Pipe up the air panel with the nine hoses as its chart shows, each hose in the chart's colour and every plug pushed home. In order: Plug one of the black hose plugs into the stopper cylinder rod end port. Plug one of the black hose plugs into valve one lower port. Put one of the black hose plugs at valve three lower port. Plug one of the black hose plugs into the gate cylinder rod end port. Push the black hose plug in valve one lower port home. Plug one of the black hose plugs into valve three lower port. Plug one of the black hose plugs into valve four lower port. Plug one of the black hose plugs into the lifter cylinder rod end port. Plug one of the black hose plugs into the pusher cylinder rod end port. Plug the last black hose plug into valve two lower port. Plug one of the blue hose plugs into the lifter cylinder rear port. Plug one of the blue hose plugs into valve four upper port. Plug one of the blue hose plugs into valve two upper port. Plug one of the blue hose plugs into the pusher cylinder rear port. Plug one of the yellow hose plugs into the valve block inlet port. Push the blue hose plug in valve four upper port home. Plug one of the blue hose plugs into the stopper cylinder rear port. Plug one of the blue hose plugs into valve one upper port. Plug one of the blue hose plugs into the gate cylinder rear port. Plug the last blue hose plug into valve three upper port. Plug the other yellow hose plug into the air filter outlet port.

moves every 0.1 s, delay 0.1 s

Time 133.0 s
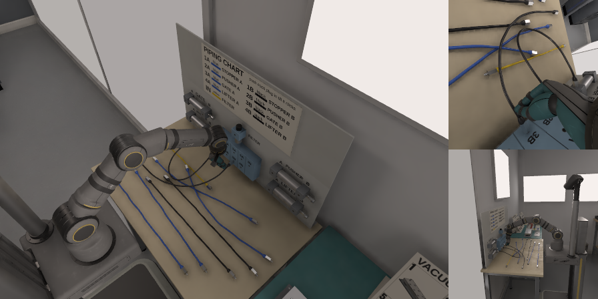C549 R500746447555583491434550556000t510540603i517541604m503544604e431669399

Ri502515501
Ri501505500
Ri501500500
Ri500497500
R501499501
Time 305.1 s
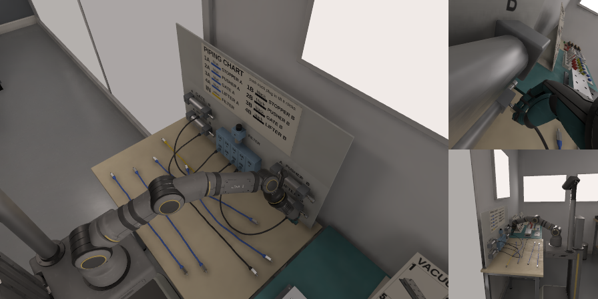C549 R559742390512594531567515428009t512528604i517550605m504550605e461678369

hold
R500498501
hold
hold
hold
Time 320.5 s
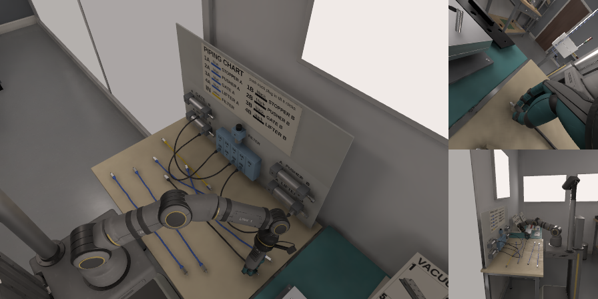C549 R526759348506600503425506434009t512528604i518551605m503551605e467687363

R500490500
R500492500
R500495500
R500497500
hold
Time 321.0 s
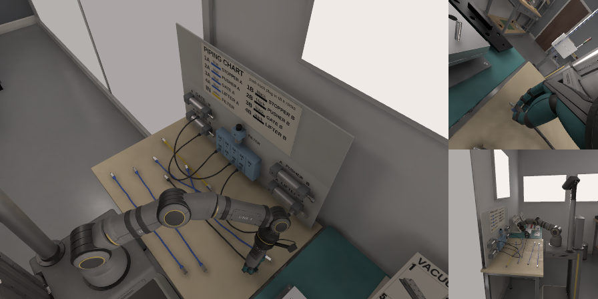C549 R526756348506600503425506434009t512528604i518551605m503551605e466685363

hold
hold
R501497501500498500500t502515494i499490497m501495498
R502492502499496500500t503524489i499485494m501492496e498495498
R503485503498492499500t504527488i499483493m501491496
R505477504497488498500t504527487i499481492m500490495
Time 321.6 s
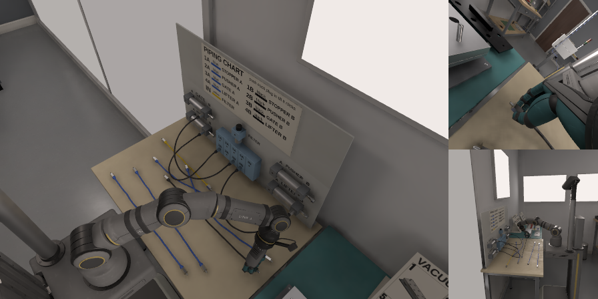C549 R526755349506600502426506433009t513529604i517551605m504551605e466685363

R507470506497484497500m500490496
R508464508496481496500
R509462509496479496500m501492496
R509461510495478496500
R509462511495478496500t501526487m501493497
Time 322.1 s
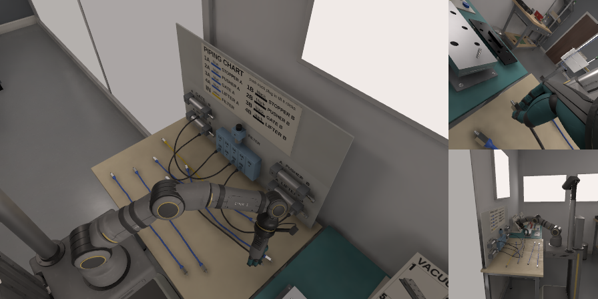C549 R529743351510599500442506419007t515530604i514550605m503549604e462677366

R510465512495478496500
R510470513495478496500
R511475515495478496500t499526487
R511479517495478496500
R511482518495478496500
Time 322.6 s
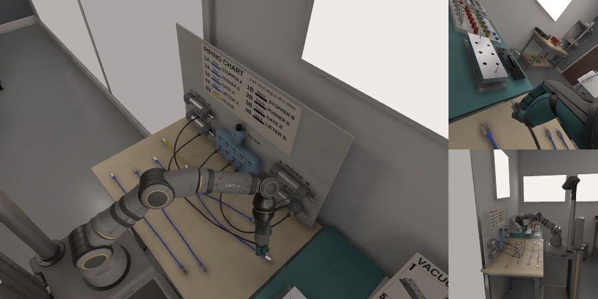C549 R533730356516599497470502405007t515530604i514550605m504549604e455669369

R511483519495478496500t499526487i503480491
R511484519495478496500
R512483519496478495500
R512484518496478495500t499526488i501481492m500492496
R511483518496478495500
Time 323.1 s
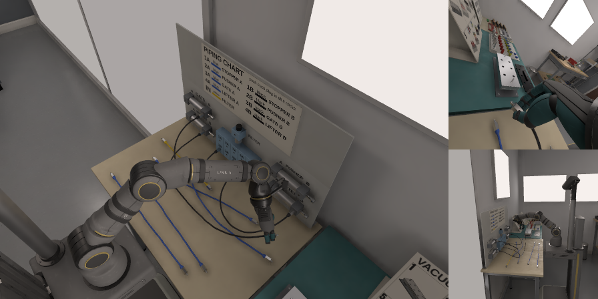C549 R538723363523597496500496400007t512530604i517550605m504550605e450665371

R511484518495478496500
R511484519495478496500
R512486520495478496500
R514488522495478496500
R516491525495478496500t504527487
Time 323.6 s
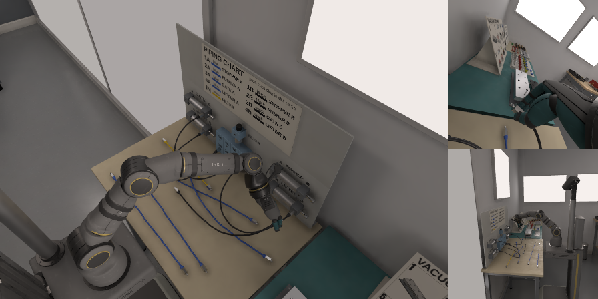C549 R543717371529596498530489405008t510529604i514549605m503550605e445661372

R519495527496479496500
R520499529496480496500
R520502528497483496500
R519503525497486497500
R517504520498491498500
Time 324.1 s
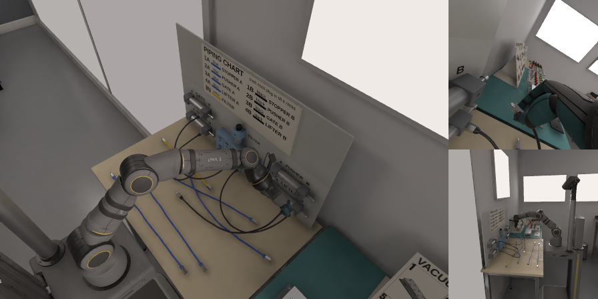C549 R550715382534594502554482418008t510529604i514549605m503550605e445662374

R515504515
R513504511500497499500
R510503508
R508503506
hold
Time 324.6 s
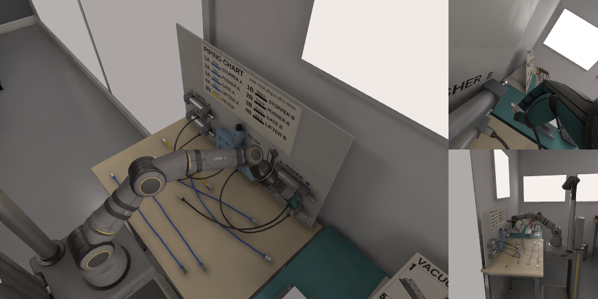C549 R556717388536593503561479423008t510529604i514549605m503550605e449667376

R503501502
hold
hold
hold
R501500500t503524489i503483493m501493497
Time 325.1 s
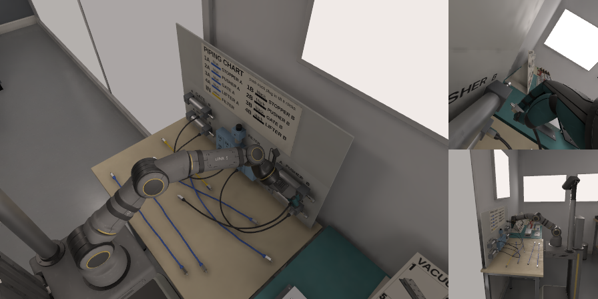C549 R557717389536593503561479424008t510529604i514549605m503550605e450669376

R502500501t503520491i503486494m500494497
R503500502t502517493i503488495
R504500502t502515495i501491497m500495498
R505500502t502514495i500494498m501496498
R505500502t502513496i499496499m501497499
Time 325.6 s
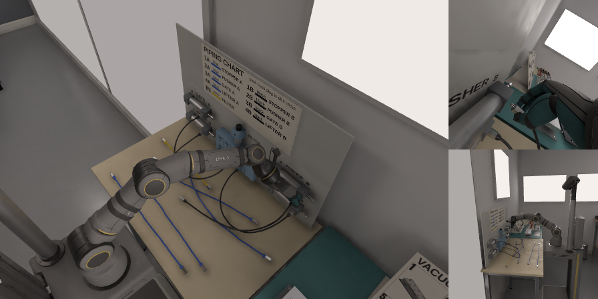C549 R558717390536593503561479423008t510528604i518548605m503550604e451670376

R504499502t502512496
R503499502
R502498502t501511497i500494498
R501497501t501510497
R500496501
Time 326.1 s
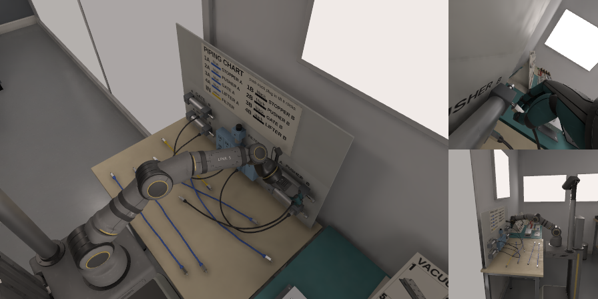C549 R559717391536593503561479423009t511529604i518550605m503551605e453672377

R500495501
Rt502510497i500495498
R500496502t503510497
hold
hold
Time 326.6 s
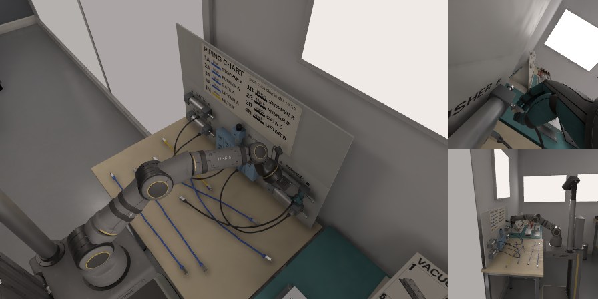C549 R559716391536593503561479423009t510529604i519550605m503551605e453672377

hold
R501497502
R500496502
R500496502t504509497
R500496502
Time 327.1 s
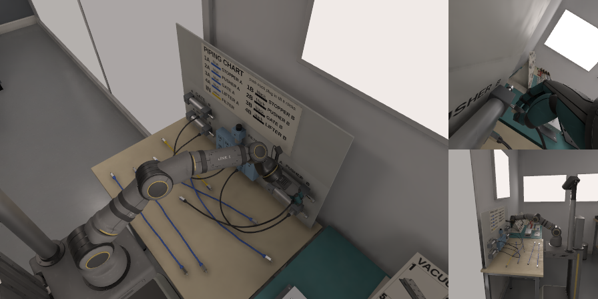C549 R559716391536593503561479423009t511529604i519550605m503551605e453671377

R500496503i499495499
hold
R500497501m500497499
hold
hold
